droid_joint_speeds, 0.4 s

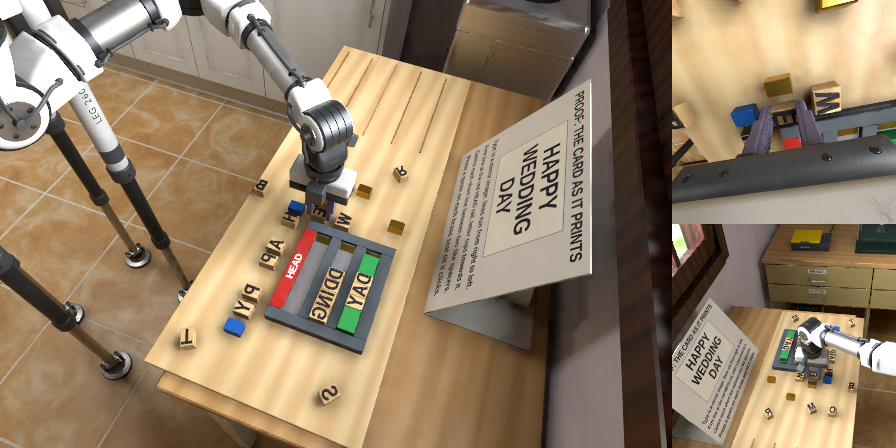R joints -90 101 100 108 -98 -78 -123, 622 285 37, -1 0 -100, 96 28 -1, 29. Torso joints 614. Base. Camera 897 -122 710, -28 49 -82, 81 58 7

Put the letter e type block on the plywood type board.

[0.00, -0.02, 0.01, -0.01, 0.02, 0.01, 0.01, 0.64, 0.000, 0.000, 0.000, 0.000]
